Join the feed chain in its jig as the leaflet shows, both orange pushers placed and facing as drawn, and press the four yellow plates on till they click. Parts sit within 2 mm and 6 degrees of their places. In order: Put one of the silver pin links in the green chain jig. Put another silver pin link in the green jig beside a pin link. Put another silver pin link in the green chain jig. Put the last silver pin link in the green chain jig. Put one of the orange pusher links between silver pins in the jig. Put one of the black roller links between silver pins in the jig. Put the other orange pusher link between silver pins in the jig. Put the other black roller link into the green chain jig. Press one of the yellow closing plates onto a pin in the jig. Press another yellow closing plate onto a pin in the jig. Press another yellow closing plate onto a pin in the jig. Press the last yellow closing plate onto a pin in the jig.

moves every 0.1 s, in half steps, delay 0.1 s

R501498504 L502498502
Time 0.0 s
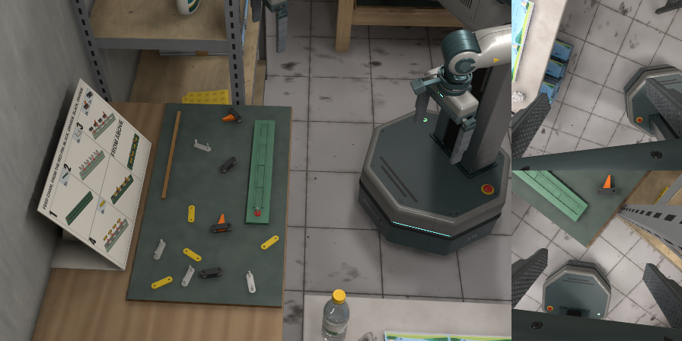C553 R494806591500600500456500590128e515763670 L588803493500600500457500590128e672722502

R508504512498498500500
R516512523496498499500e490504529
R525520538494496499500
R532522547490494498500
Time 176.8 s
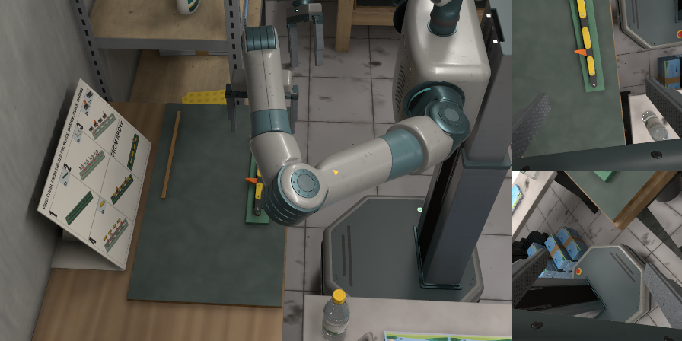C553 R522855611503573432452561563128e584800714 L488807509501600500600499491128e502761428

hold
hold
hold
hold
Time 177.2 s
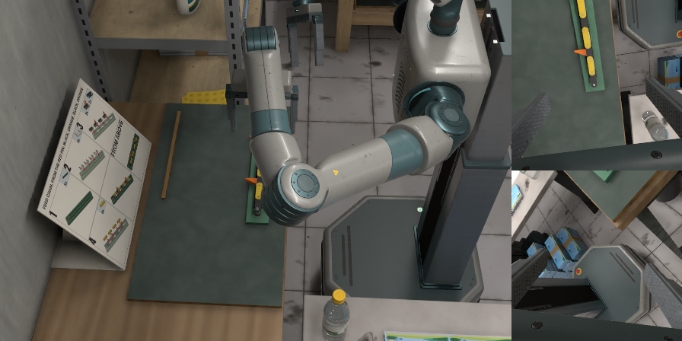C553 R522855611503573432452561563128e584800714 L488807509501600500600499491128e502761428

done
